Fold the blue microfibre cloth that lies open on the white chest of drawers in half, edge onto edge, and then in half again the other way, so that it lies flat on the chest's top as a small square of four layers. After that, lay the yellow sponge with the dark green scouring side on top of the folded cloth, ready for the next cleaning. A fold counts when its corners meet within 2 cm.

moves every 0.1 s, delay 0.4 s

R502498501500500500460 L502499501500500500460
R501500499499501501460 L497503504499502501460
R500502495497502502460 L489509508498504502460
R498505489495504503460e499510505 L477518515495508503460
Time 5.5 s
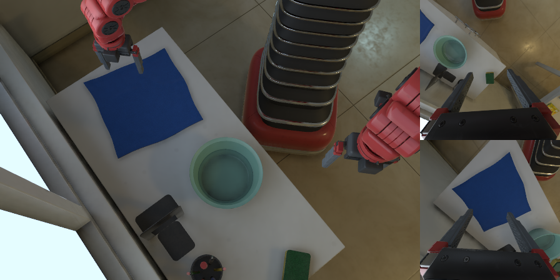C573 R439749375500600500599500486080e480687401 L567704294500600500599500486080e602637330

R498508484493506504462e498516508 L466526521493511505472e489534517
R497509483493506504500e498518509 L464526521492512506500e489534521
R498507487494505504500 L469520518494509506500e491528516
R499505490495504503500 L478513512495507505500
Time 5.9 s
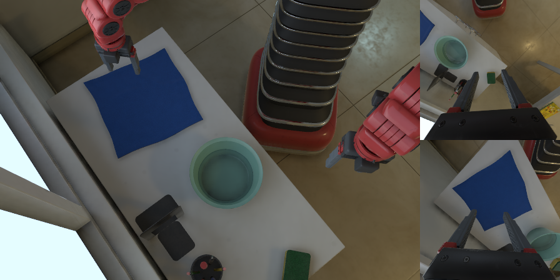C573 R439750374499600499599501485056e481687402 L565706295499600499599501483045e602638331

R499503492495503503500 L484511510497505504500
R500503493496503502500 L487511509497505503500
R500502493496503502500e501504499 L485510509497506503500e494512508
R499502494497503502500e501506500 L484508509496506503500e490526511
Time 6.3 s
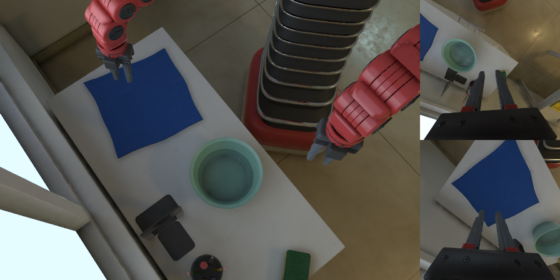C573 R438753369494600493598504479025e480692404 L554714302494599492596504472024e599648337

R499503493497503502500 L483509509496506503500e481540517
R499503492496503503500 L482511511496505503500e472548526
R499504491496503503500 L483515511496505503500e470546529
R498504491495503503500 L483517513496505503500e471539530
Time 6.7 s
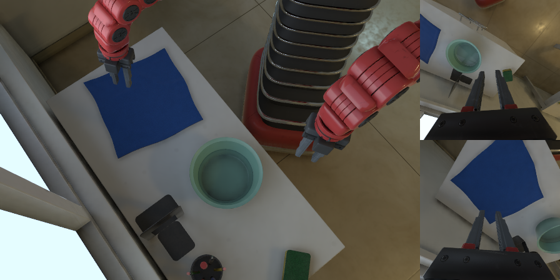C573 R437754366492599489597505475025e480694405 L549718304490599489594506466024e598651340

R499504491495503503500 L483519514496506502500e474532528
R498506488494505503500 L475522518495508503500e471532534
R497509483493507505500 L465527522493511505500e467537542
R495510478491508506500 L457534529491514507500e464543552
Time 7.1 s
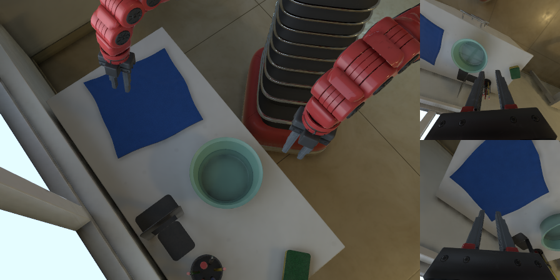C573 R436756363488598485596507472025e481696406 L543721307485598486591508459024e591664347

R495512476490508507500 L453539533490516507500e466547555
R495512474490509506500 L453541536490517506500e470547551
R497513475491509504500 L455541537491517504500e476544542
R497513475492509502500 L456540538492517503500e483536534
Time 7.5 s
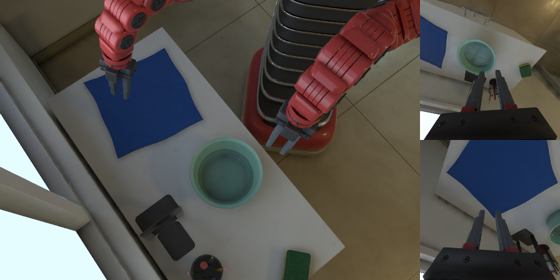C573 R435759359484597480593509465025e482699406 L533729313479596482586510450024e582675358

R497513476493509501500 L456539539493517502500e488529528
R496513475494510501500 L456540541494518502500
R496513475494510500500 L457539542494518502500
R496513475494510500500 L458539543494518503500
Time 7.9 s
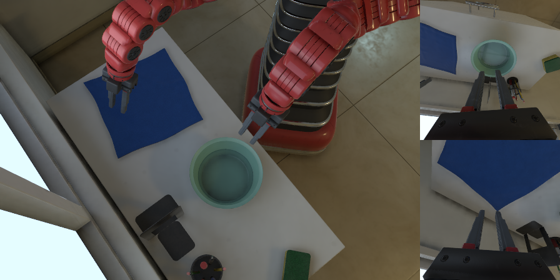C573 R433763350476593472589510456025e485703405 L518742324469593478574509434024e572690374

R496513475494510500500 L458539545495518503500
R497512475494509500500 L459538544495518503500
R497513476495509500500 L460537543495517503500
R498511478495508500500 L465534539496515503500
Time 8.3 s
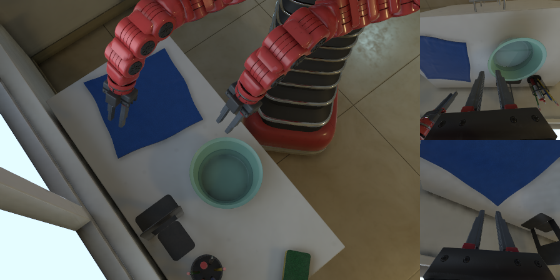C573 R431768342473591469584506446025e487706398 L504756337465591479560505420024e568698381

R498509483496507501500 L473528533498513502500
R499505488 L482518522499509502500
L493510513
hold
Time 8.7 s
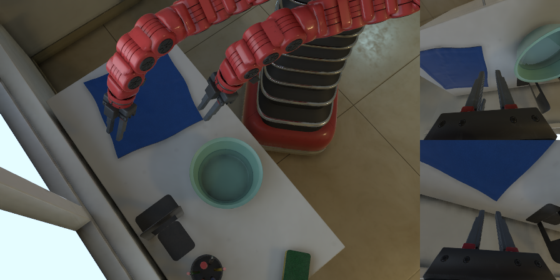C573 R430773334471589466578501437025e488708390 L491769351459589481543501410024e565702384

R501498500500501500500 L501500503
hold
hold
R501500501 L501499501
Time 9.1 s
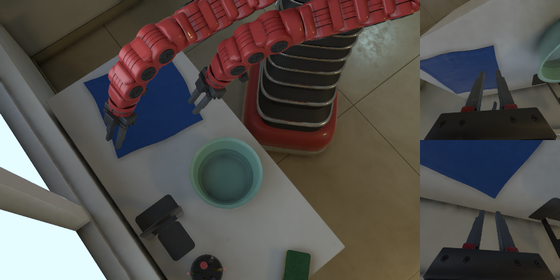C573 R429775330469588465575500434025e490708385 L485775357456588483534499406024e562702382

R502504501e500506498 L501504501e499505498
R502513501e500514498 L502513501e499514498
R502522501e501521497 L502522501e498521498
R501526501e501523496 L501527501e498523497
